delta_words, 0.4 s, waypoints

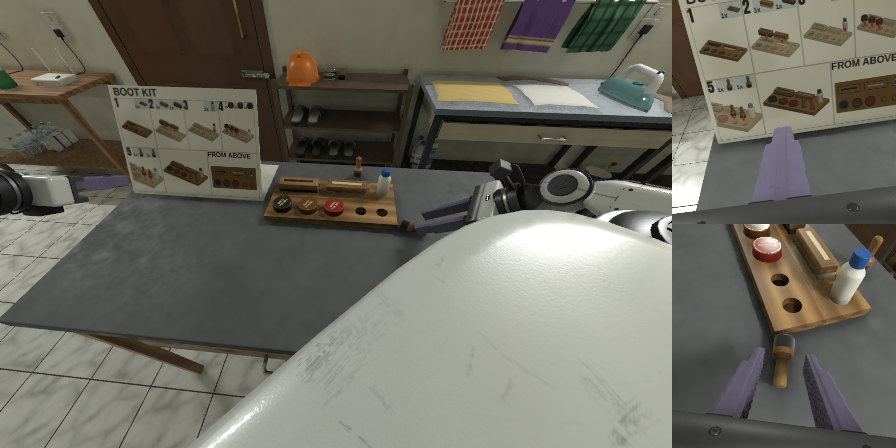R 226 426 381, -60 71 36, 52 0 86, 47. L -499 322 416, 8 54 84, 100 0 -9, 0. Base. Head -40 49. Camera 1276, 0 75 66, 100 0 0

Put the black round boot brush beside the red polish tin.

R left 23 down 30 away 14 L right 0 B500500500 E500500
